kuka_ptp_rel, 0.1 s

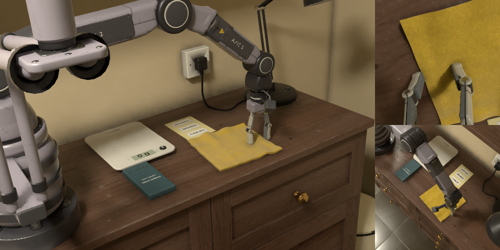R joints 2 79 52 0 49 94, 590 -22 18, 0 1 -100, -99 11 0, 39. Camera -126 -864 584, 46 77 -43, 84 -54 -7

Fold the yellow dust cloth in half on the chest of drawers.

PTP_REL {A1 -0.01, A2 -0.11, A3 0.21, A4 0.00, A5 -0.06, A6 0.02}
GRIP(30.5)
